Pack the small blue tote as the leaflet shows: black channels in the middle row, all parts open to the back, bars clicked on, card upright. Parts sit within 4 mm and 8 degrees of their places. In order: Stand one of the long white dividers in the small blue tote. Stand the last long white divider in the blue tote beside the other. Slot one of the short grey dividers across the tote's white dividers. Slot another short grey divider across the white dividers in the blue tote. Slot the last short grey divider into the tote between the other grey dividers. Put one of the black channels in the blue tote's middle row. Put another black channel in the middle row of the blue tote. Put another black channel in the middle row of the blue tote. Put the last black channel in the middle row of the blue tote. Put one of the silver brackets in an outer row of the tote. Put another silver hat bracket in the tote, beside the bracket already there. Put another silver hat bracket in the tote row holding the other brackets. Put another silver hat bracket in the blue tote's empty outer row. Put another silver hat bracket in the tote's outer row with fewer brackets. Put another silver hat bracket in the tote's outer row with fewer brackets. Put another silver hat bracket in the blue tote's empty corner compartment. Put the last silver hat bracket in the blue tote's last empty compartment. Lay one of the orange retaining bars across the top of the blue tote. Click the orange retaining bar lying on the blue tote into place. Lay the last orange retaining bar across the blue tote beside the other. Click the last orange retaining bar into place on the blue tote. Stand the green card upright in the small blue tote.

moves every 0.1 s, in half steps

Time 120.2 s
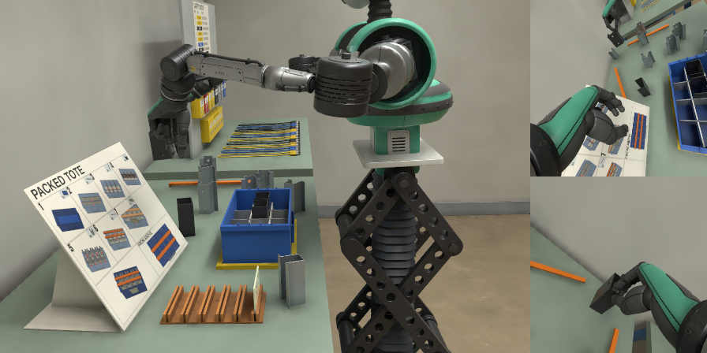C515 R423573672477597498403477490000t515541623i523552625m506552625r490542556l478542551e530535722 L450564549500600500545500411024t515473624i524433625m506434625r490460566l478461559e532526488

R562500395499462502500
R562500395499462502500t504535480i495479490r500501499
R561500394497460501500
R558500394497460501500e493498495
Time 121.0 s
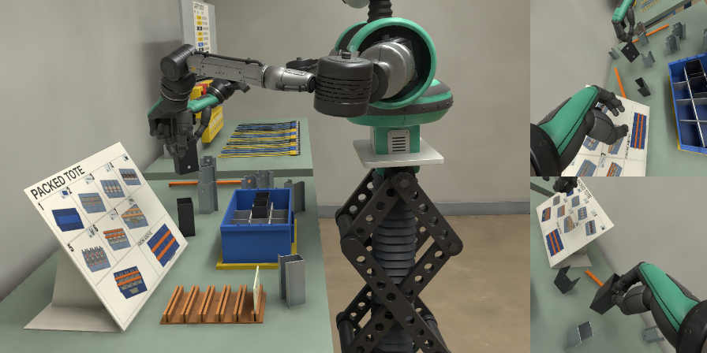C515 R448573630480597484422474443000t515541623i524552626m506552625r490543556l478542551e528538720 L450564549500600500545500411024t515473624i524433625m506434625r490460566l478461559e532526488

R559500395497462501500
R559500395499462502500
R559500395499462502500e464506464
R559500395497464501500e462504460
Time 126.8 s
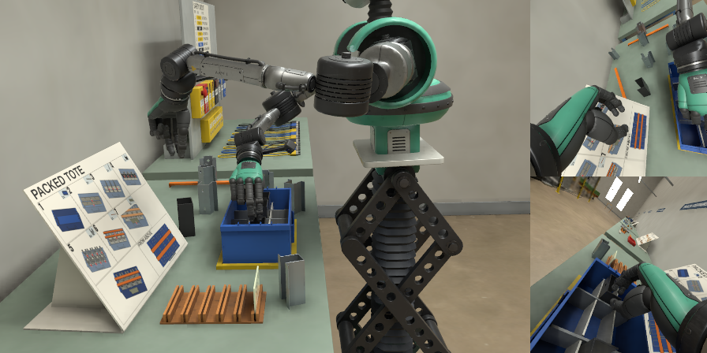C515 R491603554501594466496466406013t515533624i524561626m506561626r490541562l478540556e510558674 L450564549500600500545500411024t515473624i524433625m506434625r490460566l478461559e532526488

R500466500r500500502l500500502
R500480500r500500502
Rr500500502
Rr500500502l500500501
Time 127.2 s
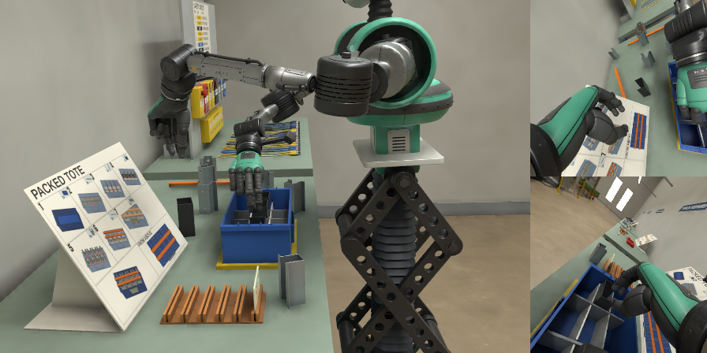C515 R491599554501594466496466406013t515533624i524561626m506560625r490541564l478540558e509556675 L450564549500600500545500411024t515473624i524433625m506434625r490460566l478461559e532526488

Rr500500502
hold
Rl501499501
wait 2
R498478503500504500500t500495500i500505500m500506500
R490458510502510501500t500494500i500506500
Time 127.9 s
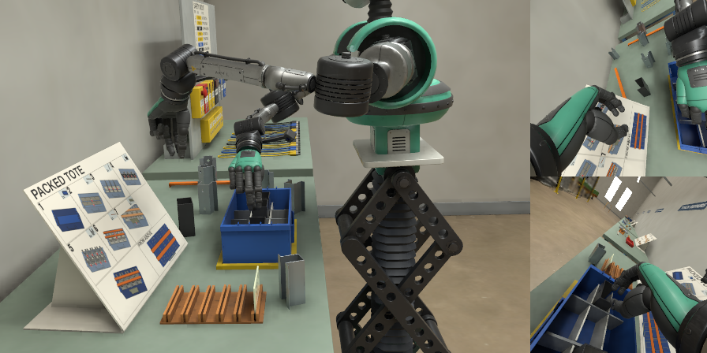C515 R490596554500594466494466406017t515531624i524563625m506563625r490540566l479539560e509556675 L450564549500600500545500411024t515473624i524433625m506434625r490460566l478461559e532526488

R471454531504526501500t500495500
R452470552508544498500m500502500
R438484566509556497500
R434494569509562497500
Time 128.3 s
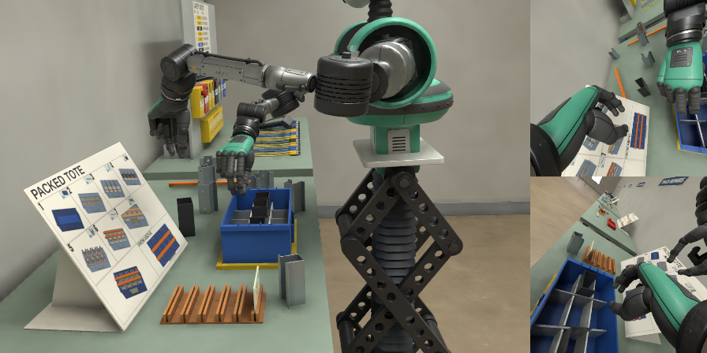C515 R480591565492596472466471411024t515527624i524567626m506566625r490540566l479539560e509554682 L450564549500600500545500411024t515473624i524433625m506434625r490460566l478461559e532526488

R433500570509562497500
R431502569509564497500
R431502569509564497500e508510510
R431502569511564495500
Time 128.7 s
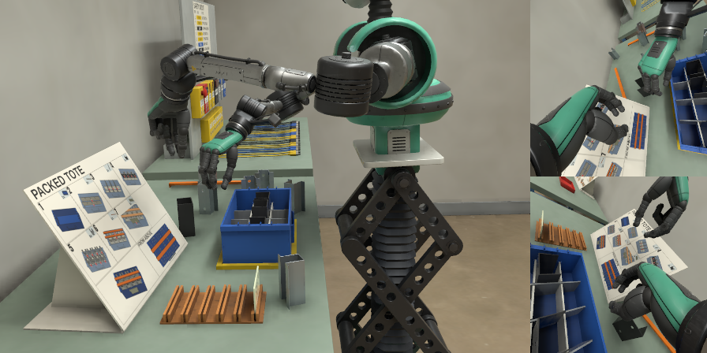C515 R466591579485597483430477432024t515527624i524567626m506566625r490540566l479539560e513557686 L450564549500600500545500411024t515473624i524433625m506434625r490460566l478461559e532526488

R430502571509562494500
R430504571507562493500
R434512569507560493500
R439522560507554493500
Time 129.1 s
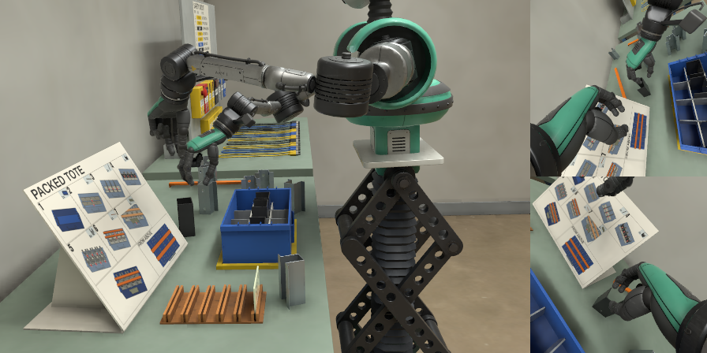C515 R452592593485599494407484466024t515527624i524567626m506566625r490540566l479539560e513558685 L450564549500600500545500411024t515473624i524433625m506434625r490460566l478461559e532526488

R460536541505536496500
R479542520502520497500e502508489
R495532507
hold
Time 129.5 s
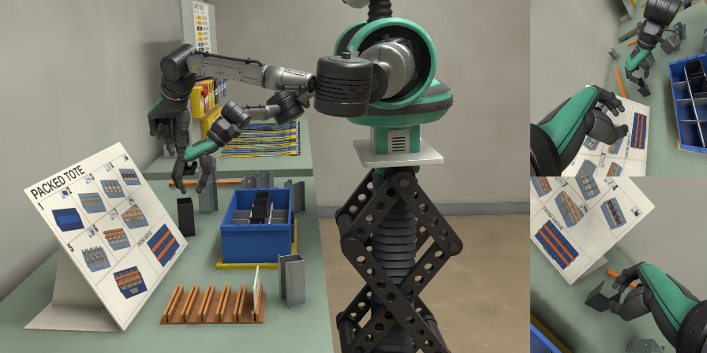C515 R448599597487599497403486478024t515527624i524567626m506566625r490540566l479539560e513560683 L450564549500600500545500411024t515473624i524433625m506434625r490460566l478461559e532526488

hold
hold
R500500500
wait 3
R498514499t500505500i500494500m500495500
R497528501
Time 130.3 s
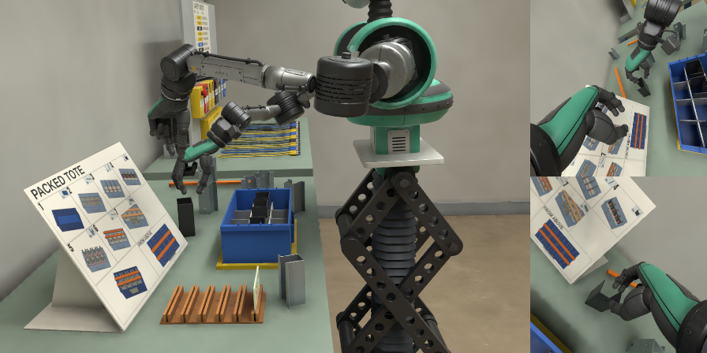C515 R448600597487599497403486478023t515528624i524566626m506565625r490540566l479539560e513560683 L450564549500600500545500411024t515473624i524433625m506434625r490460566l478461559e532526488

R498540499t500505500i500494500m500495500
R500538500t500504500i500494500m500495500
R500526500t500504500i500494500m500495500
Rt500504500i500494500m500495500
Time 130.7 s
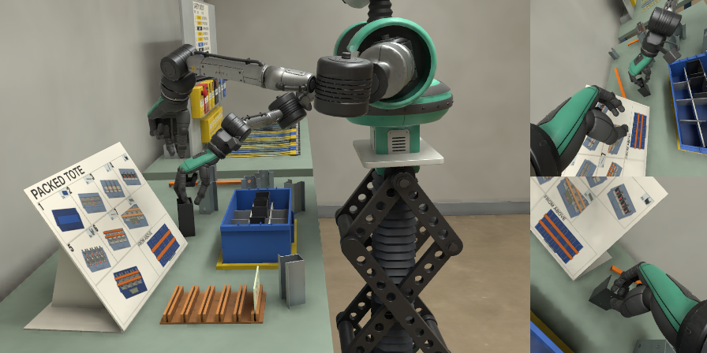C515 R448607597487599497403487478009t515534624i524557626m506558626r490540566l479539560e515563682 L450564549500600500545500411024t515473624i524433625m506434625r490460566l478461559e532526488

R500500500t500504500i499493500m500494500
Rt500504500m500494500
Rt500504500m500495500
Rt501506498i499494498m500497498
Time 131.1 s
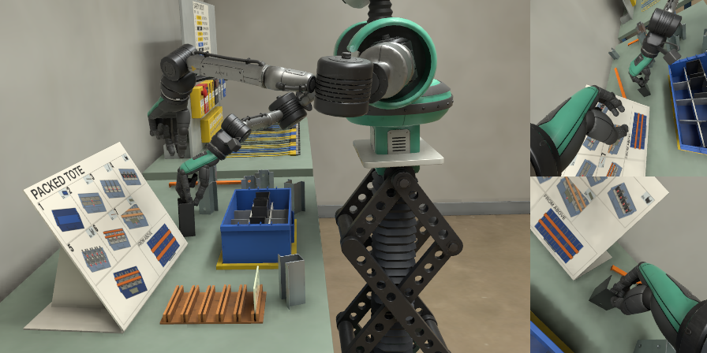C515 R448607597487599497403486478000t515537625i524552626m506553626r490540566l479539560e515563682 L450564549500600500545500411024t515473624i524433625m506434625r490460566l478461559e532526488

Rt503522491i497487495m499491494r500500498l500500498
Rt505535481i495481491m498484490r500500497
Rt506539477i494479489m498482488l501500497
R500496500i493478489m498481488r500500497
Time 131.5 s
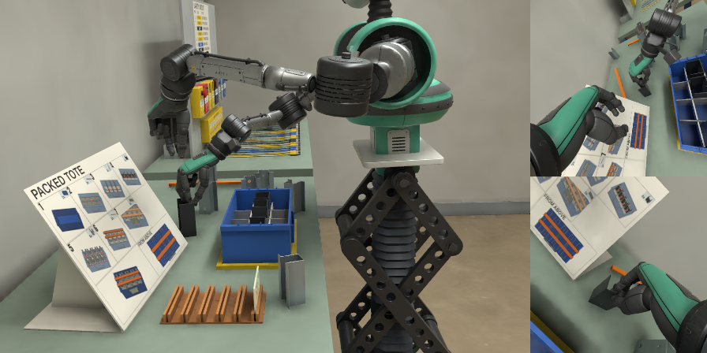C515 R448607597487599497403486478000t515540624i523551626m507552625r490540564l479539558e515563682 L450564549500600500545500411024t515473624i524433625m506434625r490460566l478461559e532526488

R500484500r500500497l501501497
R500468500t506537478
R500456500r500500497l500500498
R502452501l500500498
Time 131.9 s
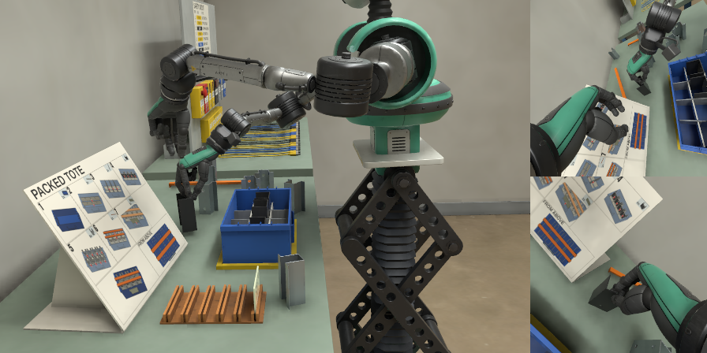C515 R448602597487599497403486478000t515540624i524551626m506552625r490540560l479540555e514562683 L450564549500600500545500411024t515473624i524433625m506434625r490460566l478461559e532526488

R500456500r500500497l500500498e489482502
R500466500e491484503
R501482498r499501498l500501498e494490501
hold
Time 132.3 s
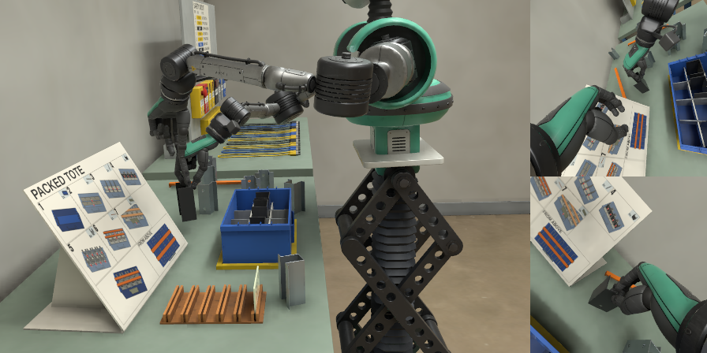C515 R448596597487599497403486478000t515540624i524551626m506552625r490540558l479540552e512559683 L450564549500600500545500411024t515473624i524433625m506434625r490460566l478461559e532526488

R500498500
Rr500501499l500501499
hold
hold
Rr500502499
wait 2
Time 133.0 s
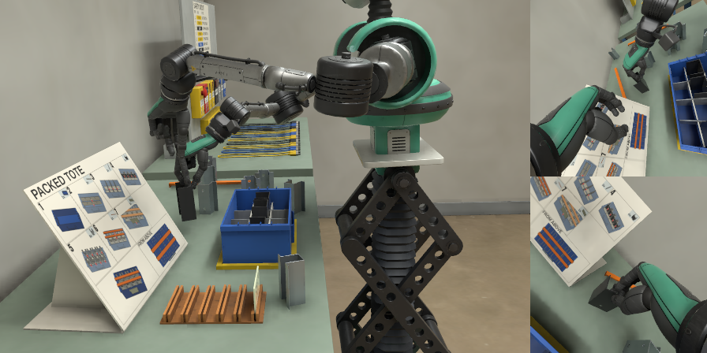C515 R448596597487599497403486478000t515540624i524551626m506552625r490543556l478542551e512559683 L450564549500600500545500411024t515473624i524433625m506434625r490460566l478461559e532526488

R502474501
R502446501
R501412498499502502500
R507400493
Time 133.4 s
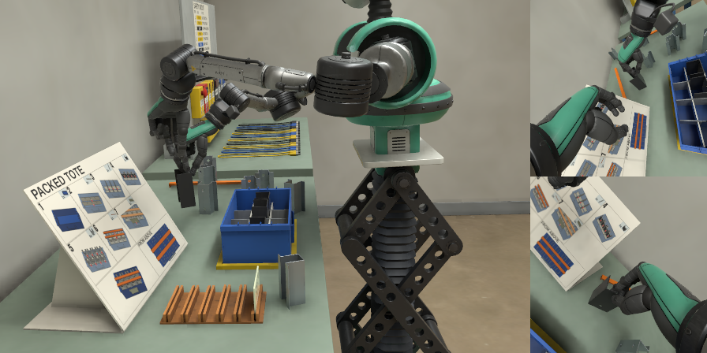C515 R448584597486599497403486479000t515540624i524551626m506552625r490543556l478542551e511556683 L450564549500600500545500411024t515473624i524433625m506434625r490460566l478461559e532526488

R533410477499506502500e477468477
R561434457502510501500e480478462
R585466439501516503500e485496444
R595486432499518502500e491508431
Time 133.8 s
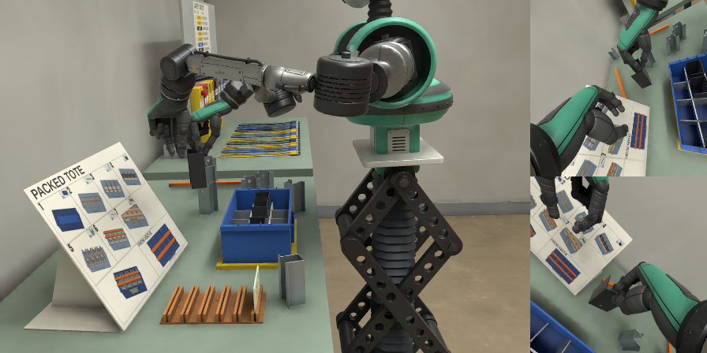C515 R460573588484599497402484487000t515540624i524551626m506552625r490543556l478542551e507552677 L450564549500600500545500411024t515473624i524433625m506434625r490460566l478461559e532526488

R602502429499518502500e495514422
R602500429501518503500e499512412
R602500429501520503500e497496408
R599500430499520502500e493470408
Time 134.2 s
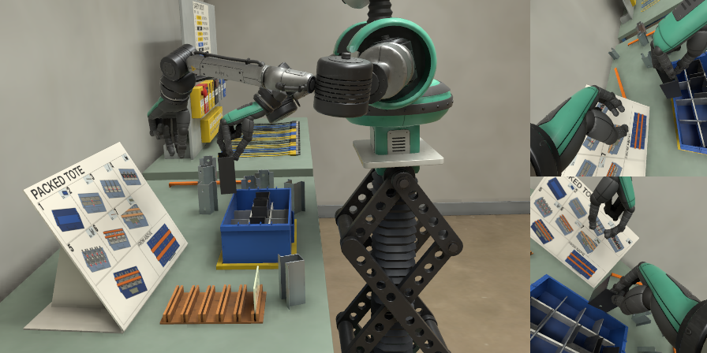C515 R480573575482598499402482500000t515540624i524551626m506552625r490543556l478542551e506554660 L450564549500600500545500411024t515473624i524433625m506434625r490460566l478461559e532526488

R596502430499518502500e489446410
R590506436499516502500e487418413
R564520456502512501500e494438438
R535530478e503474463
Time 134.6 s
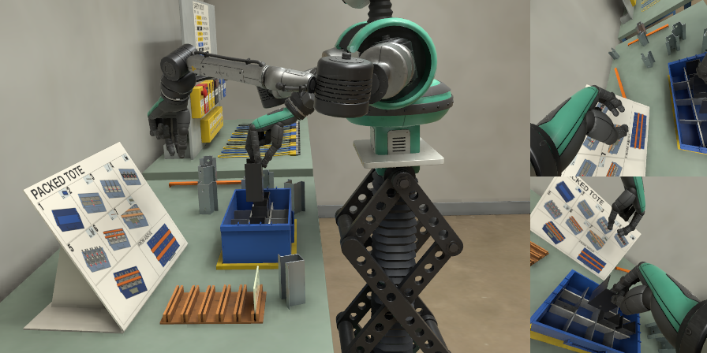C515 R496576564480598501402480509000t515540624i524551626m506552625r490543556l478542551e505541644 L450564549500600500545500411024t515473624i524433625m506434625r490460566l478461559e532526488

R515524493
R504510501498500499500
hold
hold
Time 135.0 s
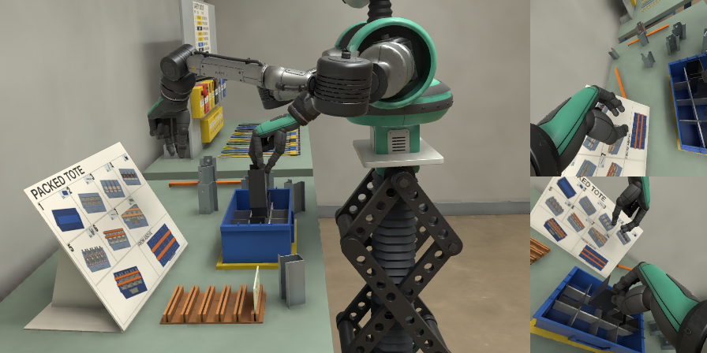C515 R497579564481598500402481510000t515540624i524551626m506552625r490543556l478542551e505542642 L450564549500600500545500411024t515473624i524433625m506434625r490460566l478461559e532526488

hold
Ri492477488
hold
R500498500
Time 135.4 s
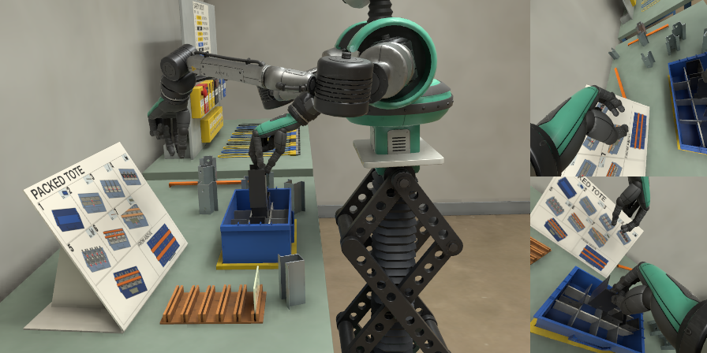C515 R497579563481598500402481510000t515540624i525550626m506552625r490543556l478542551e505542642 L450564549500600500545500411024t515473624i524433625m506434625r490460566l478461559e532526488

hold
hold
R501518503502502501500
R499540504502504501500
R499558504
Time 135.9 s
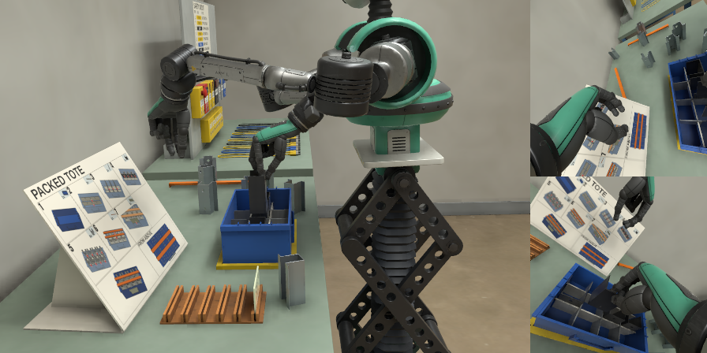C515 R497584564481598502403481511000t515540624i525550626m506552625r490543556l478542551e506543642 L450564549500600500545500411024t515473624i524433625m506434625r490460566l478461559e532526488

R499566502499502502500e516550509
R499570502e526568508
R501572503e532574510
R502564501e530562509
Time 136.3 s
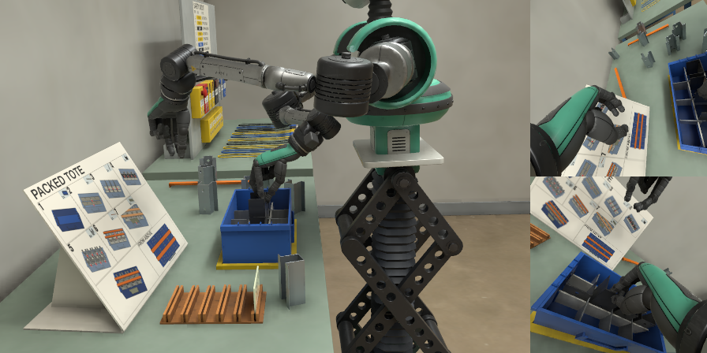C515 R496598564480598501403480512000t515540624i525550626m506552625r490543556l478542551e510555644 L450564549500600500545500411024t515473624i524433625m506434625r490460566l478461559e532526488

R502556501e529552508
R502540501e523538506
R502528501e517526504
R502514501e509514501
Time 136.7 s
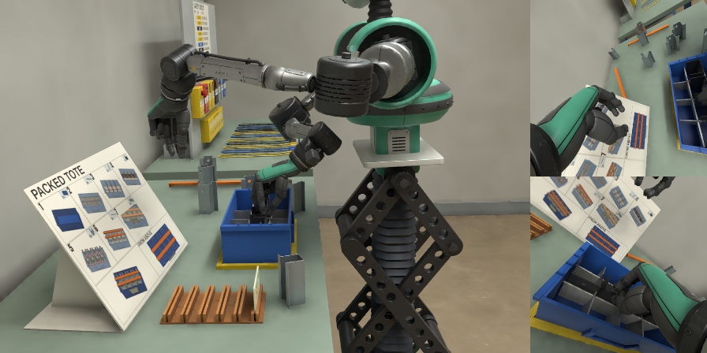C515 R496606564480598501403480512000t515540624i525550626m506552625r490543556l478542551e515563645 L450564549500600500545500411024t515473624i524433625m506434625r490460566l478461559e532526488

hold
R500500500
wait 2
R500502500t505529486i494482492m499485492
Rt502510497i498494498m500495498e507510500
Rt500499500i500501500m500501500
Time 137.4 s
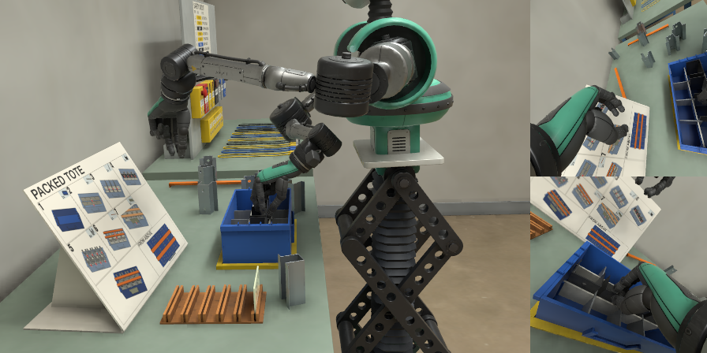C515 R496606564480598501403480512000t514539624i524551626m506552625r490543556l478542551e516564645 L450564549500600500545500411024t515473624i524433625m506434625r490460566l478461559e532526488

Rt500499500
Rt500499499i500502500m500502499
Rt500499499i501506501m500503499
Rt501496499i501507500m500506500r500499501l500499501
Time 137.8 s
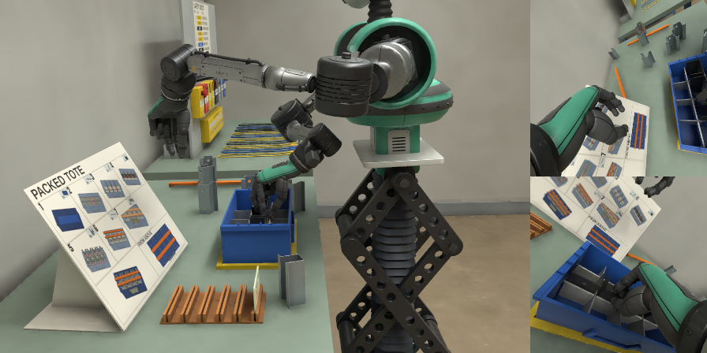C515 R496606564480598501403480512002t514536624i524551626m506554625r490543556l478542551e516565645 L450564549500600500545500411024t515473624i524433625m506434625r490460566l478461559e532526488

R500498500t501495500i501514500m500506501r500499502
R500482500t501496501i500510498r500498506l500499504e506506499
R500466500t500500501i499505499r500499504l500499504e511512498
R502460501i499499500r500497504l501499506e514516497
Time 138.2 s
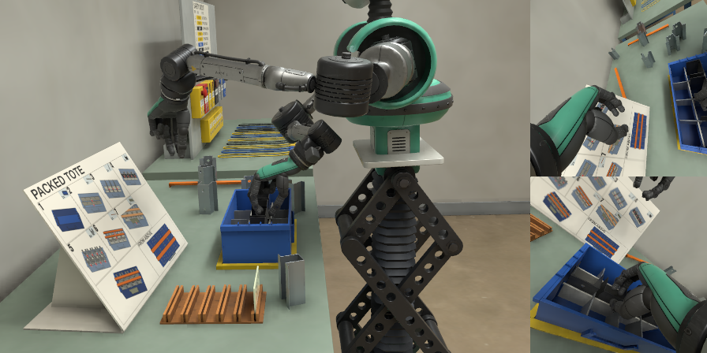C515 R496603564480598501403480512015t515532624i524563625m506560625r490541560l478540554e517566645 L450564549500600500545500411024t515473624i524433625m506434625r490460566l478461559e532526488

R500466500r500499505e508508496
R500480500l501499504
Rr500501503l500500502
Rl500500501
